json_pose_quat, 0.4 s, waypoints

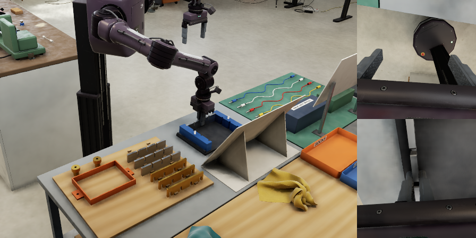R 480 -111 39, 0 0 -100, 82 -57 0, 8. L 386 48 378, 0 1 -100, -51 -86 -1, 110. Base. Camera 722 -1591 962, -20 83 -52, 97 26 5
{"right": {"position": [0.480, -0.111, 0.039], "rotation": [0.001, 0.885, 0.466, 0.000], "gripper": 0.008}, "left": {"position": [0.386, 0.048, 0.378], "rotation": [0.003, -0.965, 0.264, 0.000], "gripper": 0.110}, "base": [0.000, 0.000, 0.000]}

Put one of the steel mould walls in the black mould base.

{"right": {"gripper": 0.026}, "left": {"position": [0.386, 0.049, 0.378]}}
